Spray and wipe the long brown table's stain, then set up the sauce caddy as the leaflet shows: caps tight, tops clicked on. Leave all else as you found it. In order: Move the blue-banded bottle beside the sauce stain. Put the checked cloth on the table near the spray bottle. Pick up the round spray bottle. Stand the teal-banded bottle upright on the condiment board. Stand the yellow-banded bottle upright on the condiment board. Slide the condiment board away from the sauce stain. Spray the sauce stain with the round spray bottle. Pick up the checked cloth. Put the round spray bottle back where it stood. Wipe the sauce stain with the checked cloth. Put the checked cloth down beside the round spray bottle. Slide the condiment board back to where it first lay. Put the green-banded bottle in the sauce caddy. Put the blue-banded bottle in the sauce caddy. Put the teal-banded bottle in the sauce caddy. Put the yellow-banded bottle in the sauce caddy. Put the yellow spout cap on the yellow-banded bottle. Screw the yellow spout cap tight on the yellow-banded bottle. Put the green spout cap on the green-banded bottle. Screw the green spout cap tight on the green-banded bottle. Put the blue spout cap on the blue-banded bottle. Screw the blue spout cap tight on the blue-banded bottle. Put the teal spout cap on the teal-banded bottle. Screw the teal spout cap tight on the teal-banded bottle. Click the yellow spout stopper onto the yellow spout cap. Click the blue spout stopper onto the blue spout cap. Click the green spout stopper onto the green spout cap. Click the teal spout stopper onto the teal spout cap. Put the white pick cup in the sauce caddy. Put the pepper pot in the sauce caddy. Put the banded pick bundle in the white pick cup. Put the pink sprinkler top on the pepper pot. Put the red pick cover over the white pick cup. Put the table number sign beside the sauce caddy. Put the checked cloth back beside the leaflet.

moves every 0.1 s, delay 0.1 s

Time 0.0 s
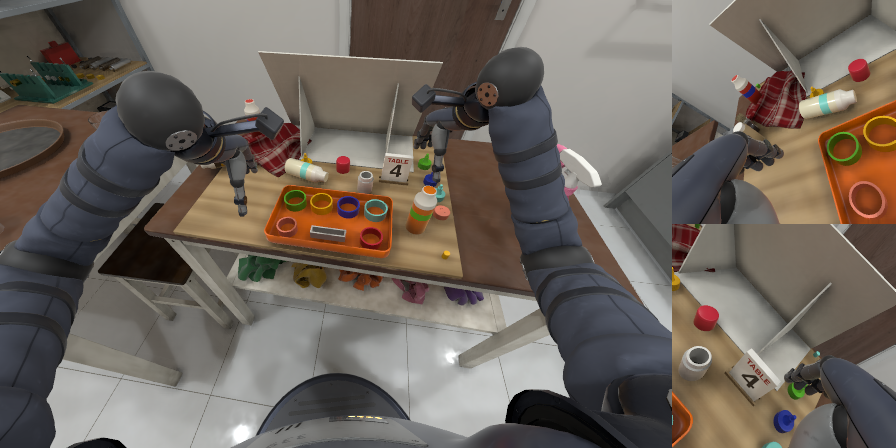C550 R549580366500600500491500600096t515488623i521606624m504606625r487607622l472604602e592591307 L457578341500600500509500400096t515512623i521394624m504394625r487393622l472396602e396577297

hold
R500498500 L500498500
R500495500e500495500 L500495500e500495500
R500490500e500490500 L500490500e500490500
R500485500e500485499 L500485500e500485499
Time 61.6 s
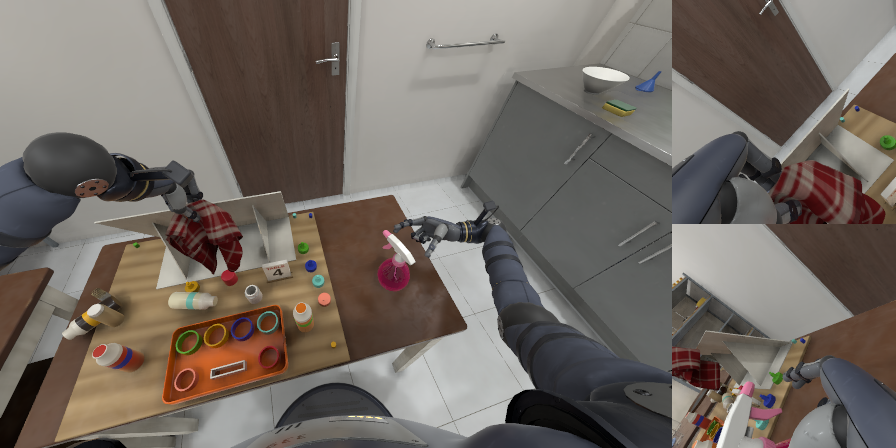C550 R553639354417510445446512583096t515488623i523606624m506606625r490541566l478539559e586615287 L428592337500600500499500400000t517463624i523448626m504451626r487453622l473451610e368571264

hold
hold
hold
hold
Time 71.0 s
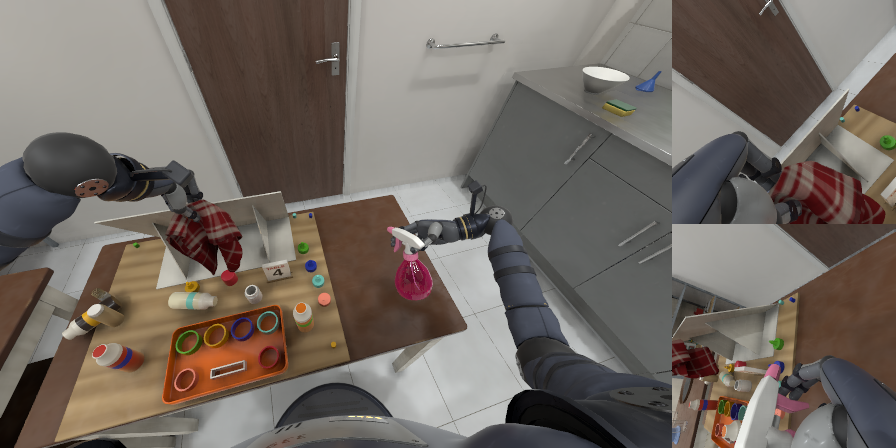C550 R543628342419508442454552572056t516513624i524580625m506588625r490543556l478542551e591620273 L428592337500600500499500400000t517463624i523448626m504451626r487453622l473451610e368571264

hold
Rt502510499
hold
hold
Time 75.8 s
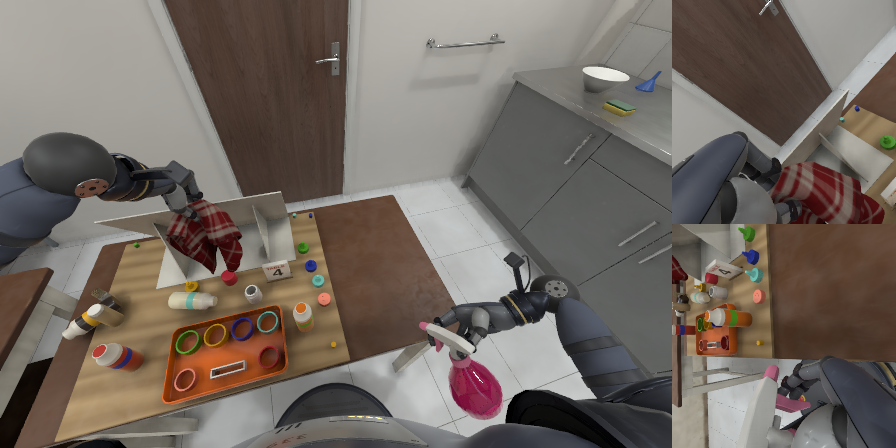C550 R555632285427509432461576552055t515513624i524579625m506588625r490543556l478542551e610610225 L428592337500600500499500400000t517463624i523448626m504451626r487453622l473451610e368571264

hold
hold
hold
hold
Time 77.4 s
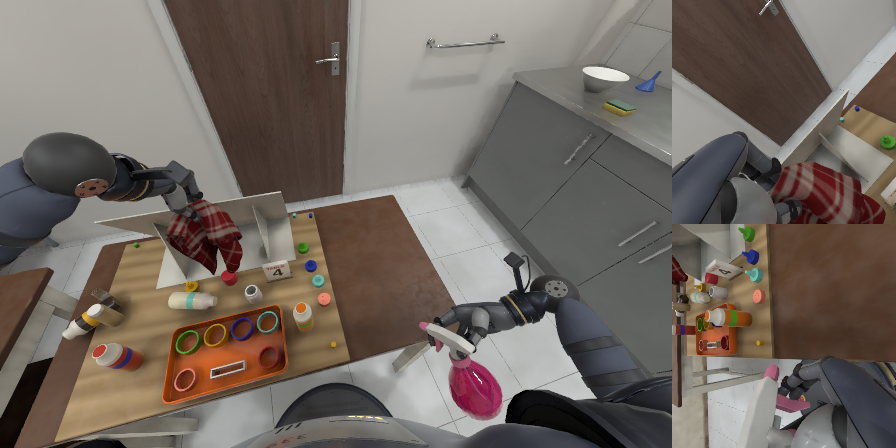C550 R555632285427509432461576552055t515513624i524579625m506588625r490543556l478542551e610610225 L428592337500600500499500400000t517463624i523448626m504451626r487453622l473451610e368571264

hold
Rt503509499m500497500
hold
hold
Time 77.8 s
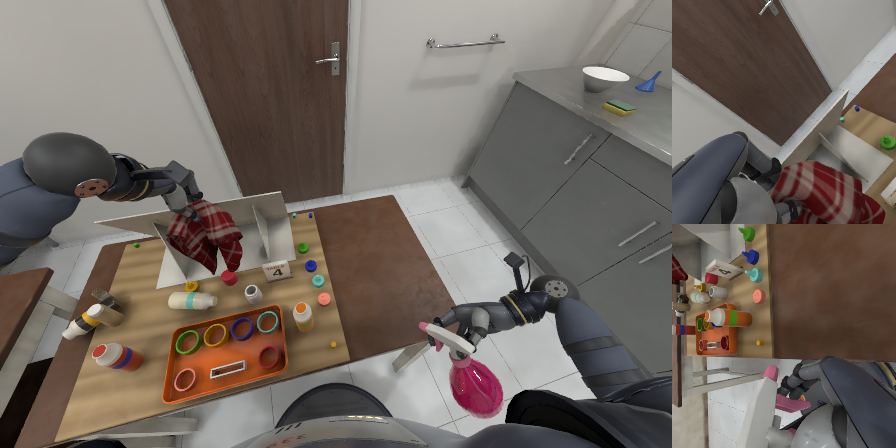C550 R555632285427509432461576552055t515513624i524579625m506588625r490543556l478542551e610610225 L428592337500600500499500400000t517463624i523448626m504451626r487453622l473451610e368571264

hold
hold
hold
hold
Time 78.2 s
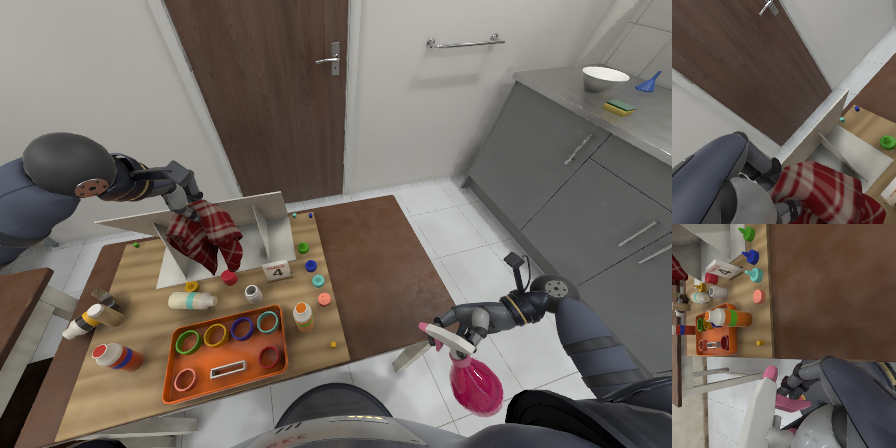C550 R555632285427509432461576552055t515514624i524579625m506588625r490543556l478542551e610610225 L428592337500600500499500400000t517463624i523448626m504451626r487453622l473451610e368571264

hold
hold
hold
hold
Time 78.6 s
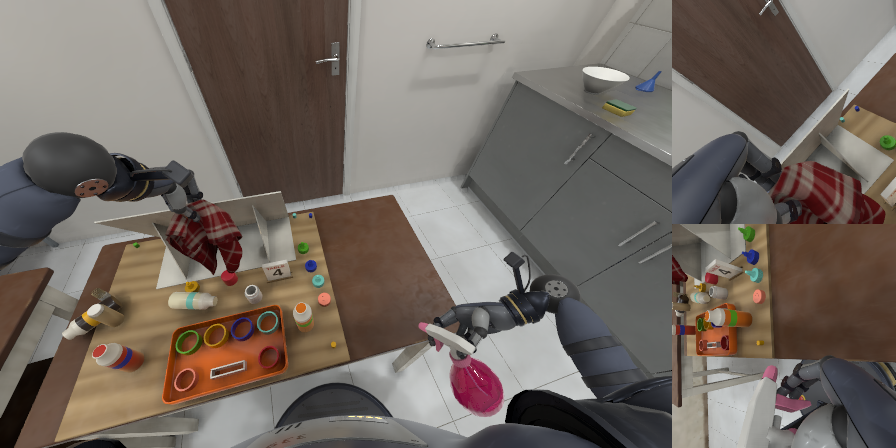C550 R555632285427509432461576552055t515514624i524579625m506588625r490543556l478542551e610610225 L428592337500600500499500400000t517463624i523448626m504451626r487453622l473451610e368571264

hold
hold
hold
hold
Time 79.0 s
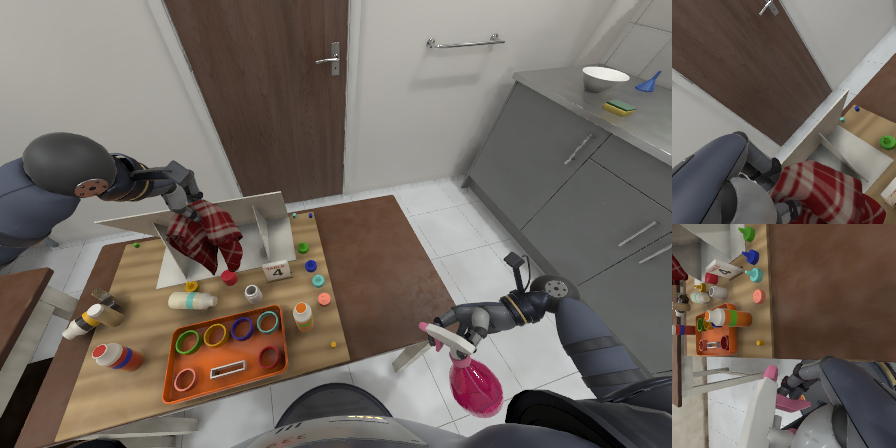C550 R555632285427509432461576552055t515514624i524579625m506588625r490543556l478542551e610610225 L428592337500600500499500400000t517463624i523448626m504451626r487453622l473451610e368571264

hold
hold
hold
hold
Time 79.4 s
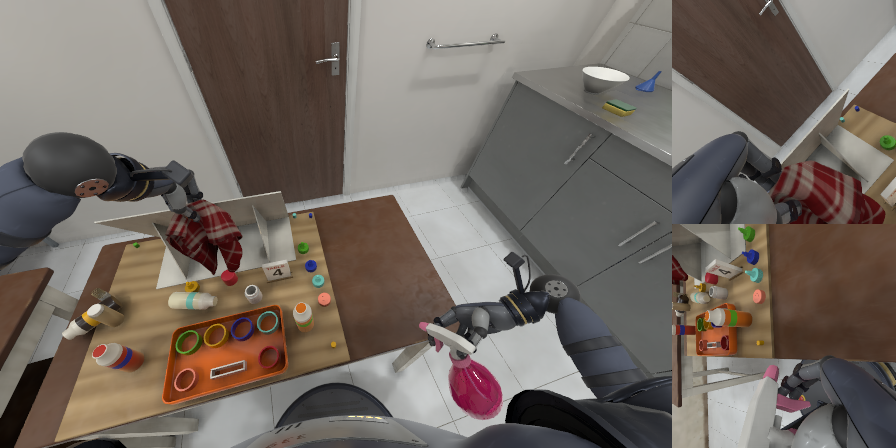C550 R555632285427509432461576552055t515514624i524579625m506588625r490543556l478542551e610610225 L428592337500600500499500400000t517463624i523448626m504451626r487453622l473451610e368571264

hold
hold
hold
hold
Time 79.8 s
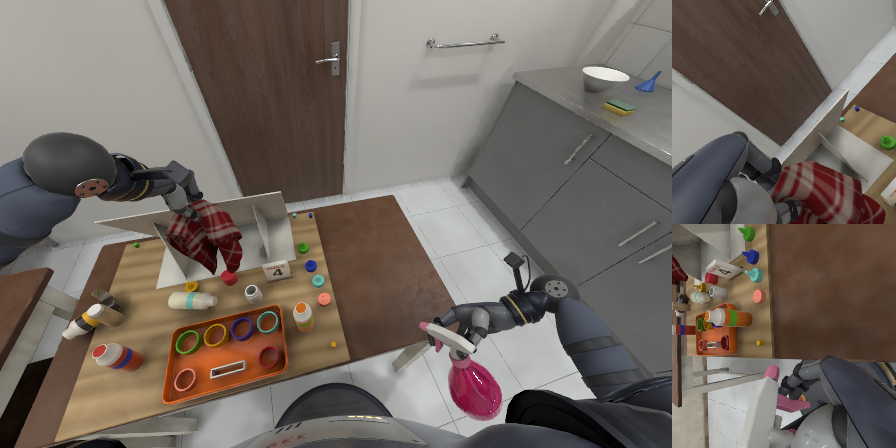C550 R555632285427509432461576552055t515514624i524579625m506588625r490543556l478542551e610610225 L428592337500600500499500400000t517463624i523448626m504451626r487453622l473451610e368571264

hold
R506498507504501503500 L519499504500503500500
R512497514508503506500 L537499509500506500500
R515497518510503507500 L547499513499507500500
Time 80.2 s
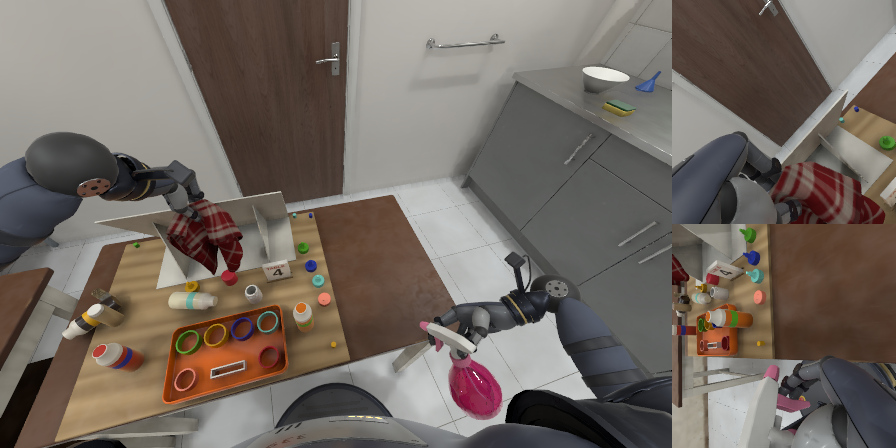C550 R556632286426509433460574554055t515514624i524579625m506588625r490543556l478542551e610610226 L431592338500600500498500400000t517463624i523448626m504451626r487453622l473451610e370572267

R515497518510503507500 L547499513499507500500
R514497517510503507500 L546499512500507500500
R513496515510503507500 L544499511501507500500e529502534
R513496515510503507500 L544498511501507500500
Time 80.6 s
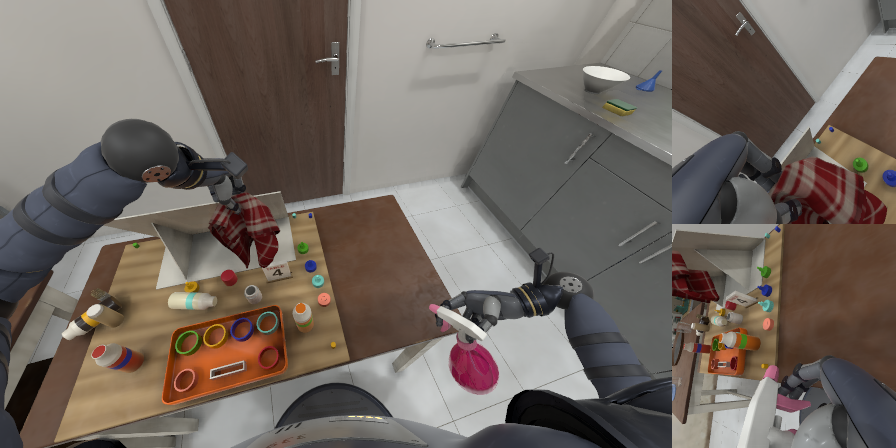C550 R562631294422510438455560566055t515514624i524579625m506588625r490543556l478542551e608612227 L450591343500600499487499401000t517463624i523448626m504451626r487453622l473451610e381576284

R513497516510503507500 L545499511500507500500
R514497517510503507500 L545500512500507500500
R514497517510503507500 L544500513500506500500
R513497516510503507500 L543502513500506499500
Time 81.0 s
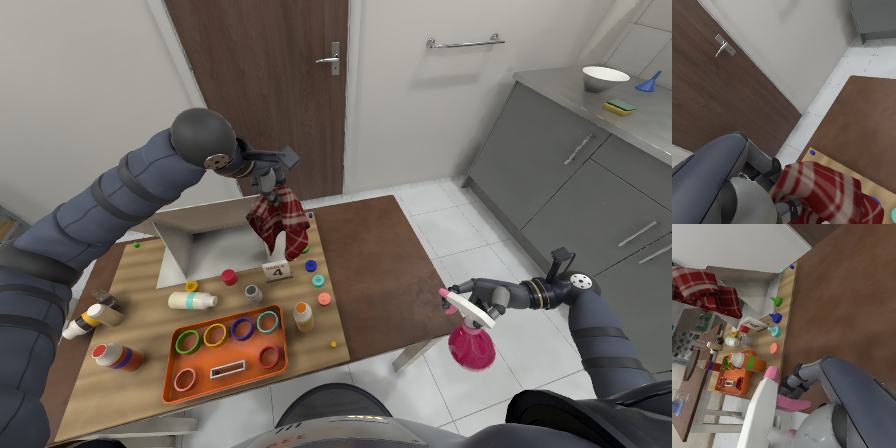C550 R568630301419511443452544576055t515513624i524579625m506588625r490543556l478542551e606615231 L469591348500600500477500403000t517463624i523448626m504451626r487453622l473451610e395576297

R512496516510503507500 L542503513500507499500
R513496516510503507500e500501514 L540505514501507500500
R514497516510503507500e505497513 L540506516501506500500
R514497516510503507500e504498514 L539507517501506499500
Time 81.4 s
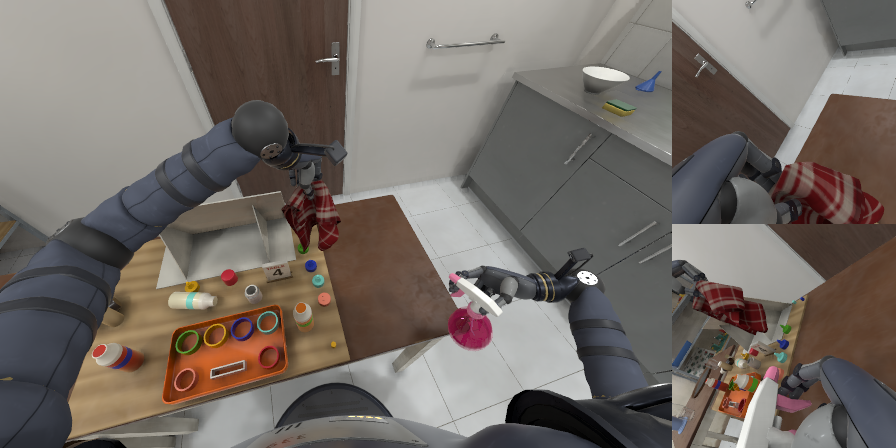C550 R573628308415510448452526584056t516513624i524579625m506588625r490543556l478542551e605617237 L488593354500600499468499405000t517463624i523448626m504451626r487453622l473451610e410576306

R512497515509503506500 L537508517500506499500
R507498510506502504500 L536509517500505500500
R502499503 L535510517501505500500
L535511518501506499500
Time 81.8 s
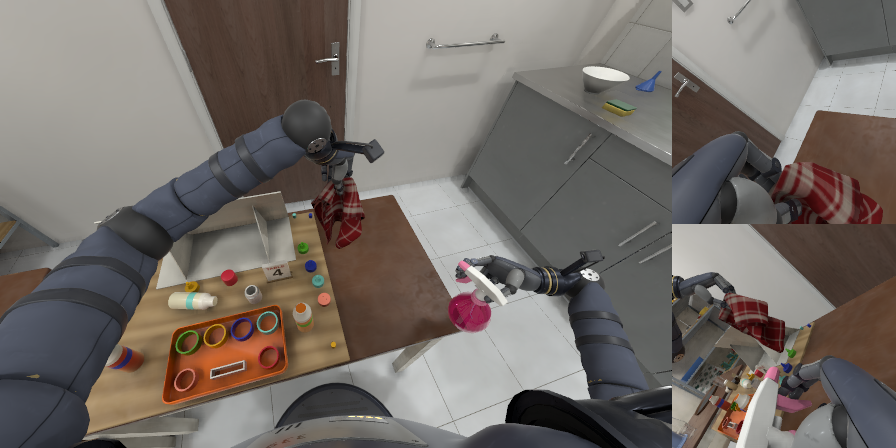C550 R578628314412509453454511588056t516513624i523579625m506588625r490543556l478542551e605617242 L504596362499600499460499408000t517463624i523448626m504451626r487453622l473451610e424576311

L535511518501506499500
L535512517501505499500e532495505
Rt501510499m500497500 L534513517500505499500e529489505
L530518515500505499500e524486504
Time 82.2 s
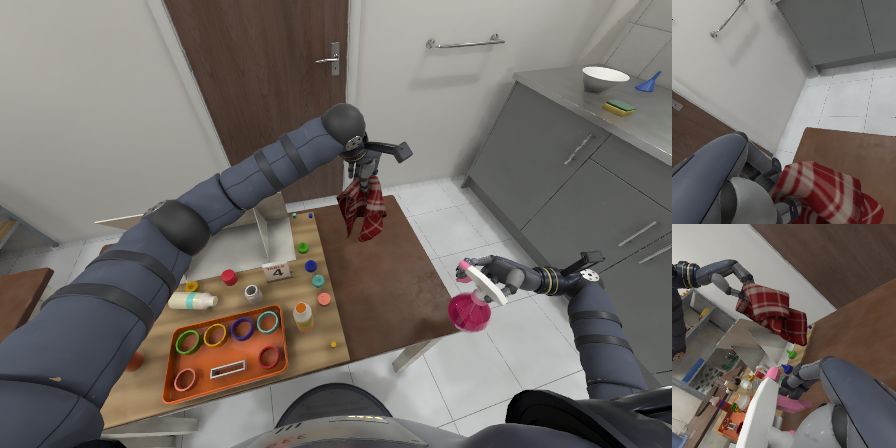C550 R578627314412509453454511588056t516513624i523579625m506588625r490543556l478542551e605617242 L519601369500600499452499412000t517463624i523448626m504451626r487453622l473451610e438575313

R500499500 L525523511501504500500e520487503
L517527507501503500500e514491502
L511530503e506495500
L505532500e501500499
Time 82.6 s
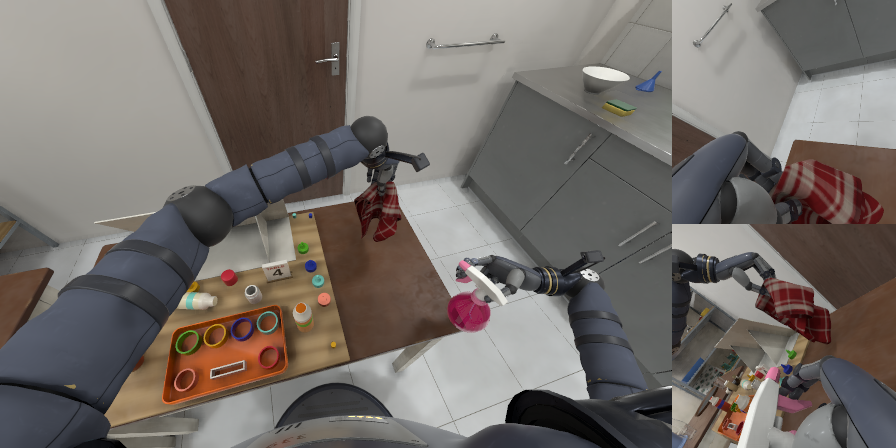C550 R578627314412509453454511588055t515513624i523579625m506588625r490543556l478542551e605617242 L530611374499600499447499415000t518463624i523448626m504451626r487453622l473451610e448569315

L501532498e499509497
L499531495500500499500e498514497
L499531492e497515496
L498529489
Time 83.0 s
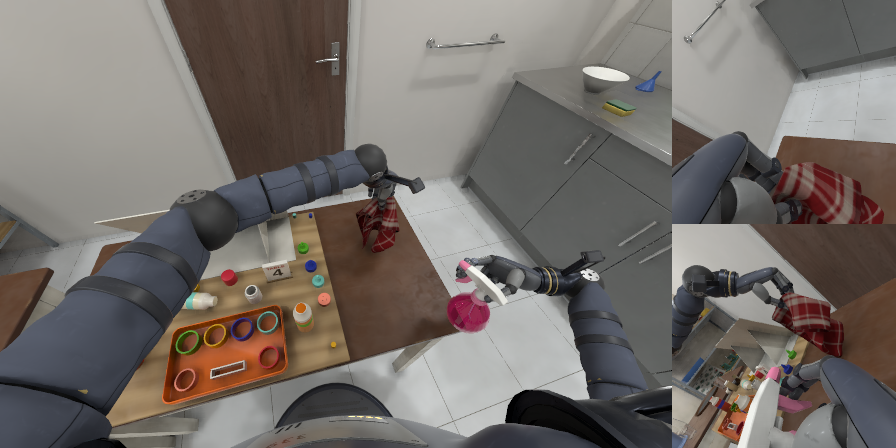C550 R578627314412509453454511588055t515513624i523579625m506588625r490543556l478542551e605617242 L532624374500600499447499415000t518463624i523448626m504451626r487453622l473451610e449572314

L498527485
L497525483
L496524482
L496523481
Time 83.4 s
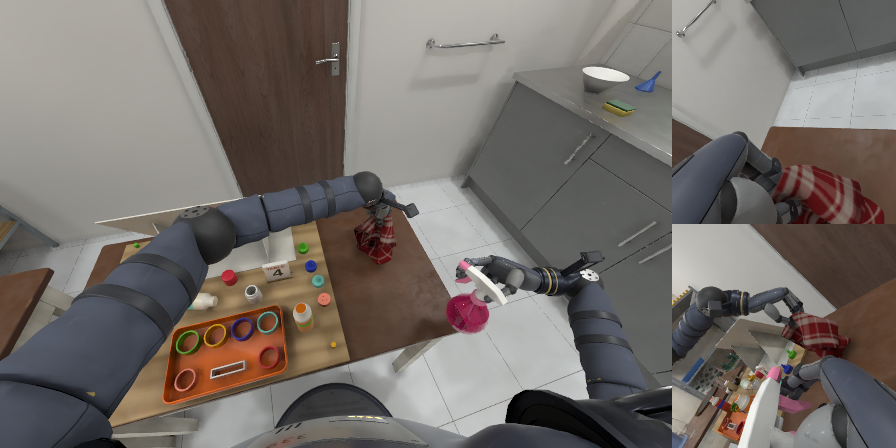C550 R578628314412509453454511588055t515513624i523579625m506588625r490543556l478542551e605617242 L531637368500600500447500415000t518463624i523448626m504451626r487453622l473451610e446579312

L497522481
L496523481
L496524481
L496523481
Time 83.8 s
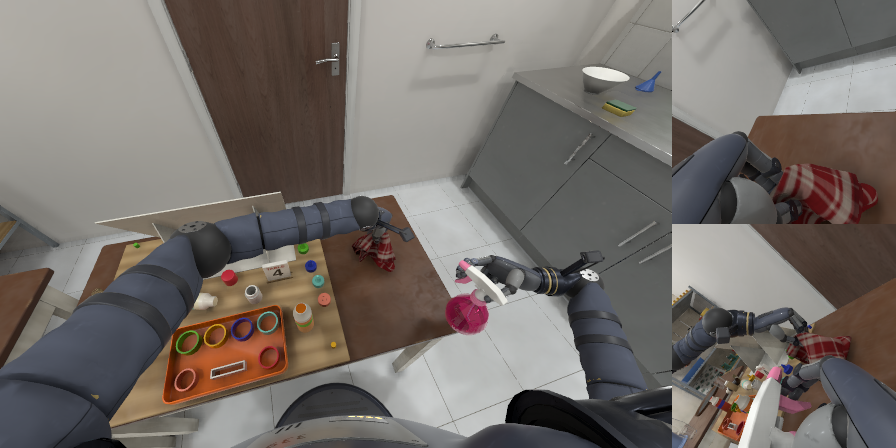C550 R578628314412509453454511588055t515513624i523579625m506587625r490543556l478542551e605617242 L530647360500600500447500415000t518463624i523448626m504451626r487453622l473451610e442586309

L497523481
L497523481
L496523481
L496523481
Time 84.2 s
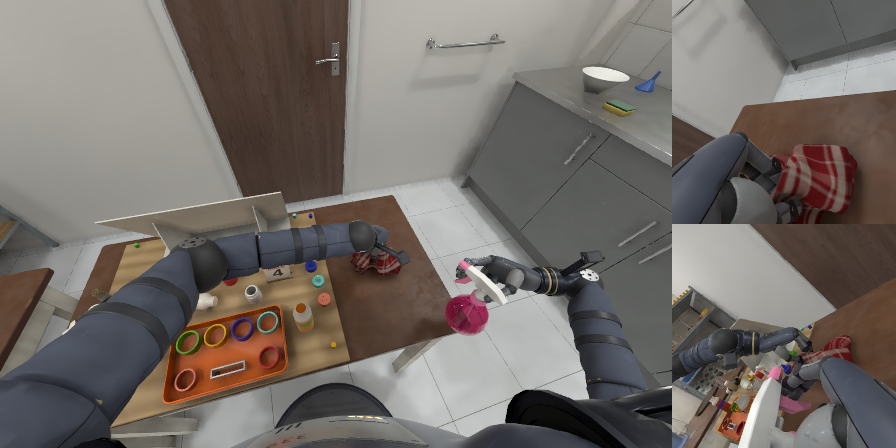C550 R578628314412509453454511588055t515513624i523579625m506587625r490543556l478542551e605617242 L529657352500600499447500415000t518463624i523448626m504451626r487453622l473451610e440592306

L497522483
L498514489
hold
hold
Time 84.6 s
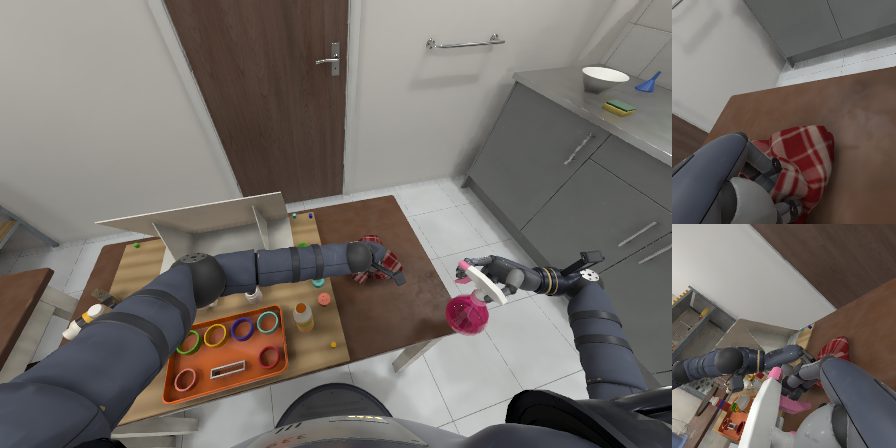C550 R578628314412509453454511588055t515514624i523579625m506587625r490543556l478542551e605617242 L527665345500600500447500415000t518463624i523448626m504451626r487453622l473451610e438598302

hold
hold
hold
hold
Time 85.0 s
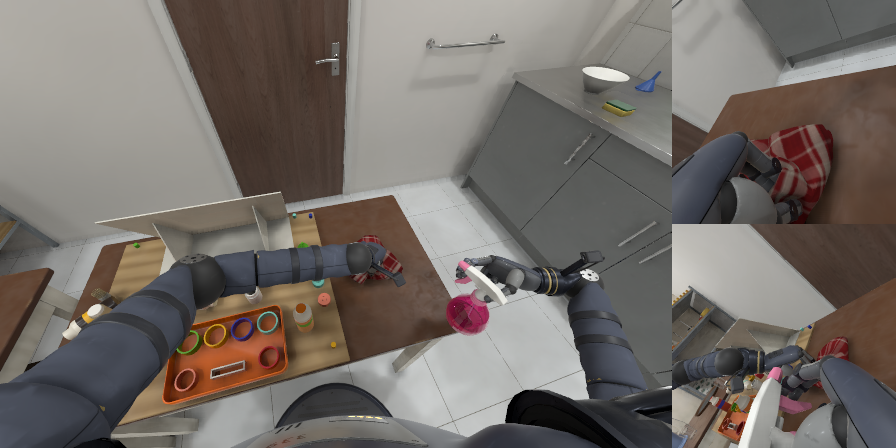C550 R578628314412509453454511588054t515514624i523579625m506587625r490543556l478542551e605617242 L527665345500600499447500415000t518463624i523448626m504451626r487453622l473451610e438598302

hold
hold
hold
hold
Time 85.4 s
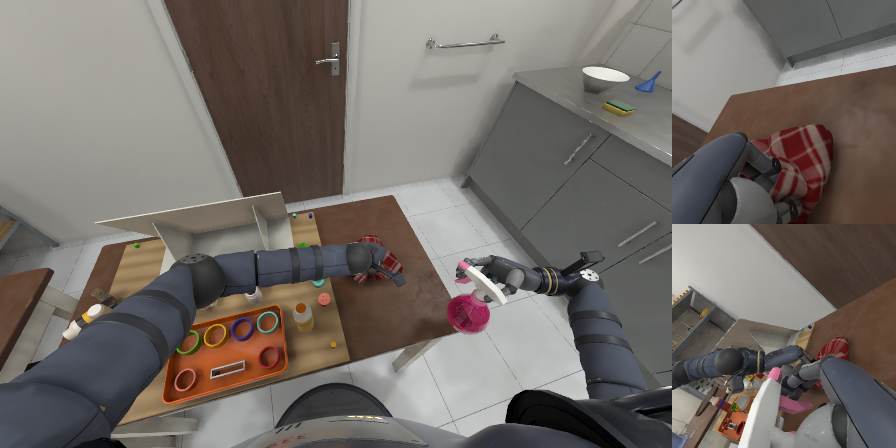C550 R578628314412509453454511588054t515514624i523579625m506587625r490543556l478542551e605617242 L527665345500600499447500415000t518463624i523448626m504451626r487453622l473451610e438598302

hold
hold
hold
hold
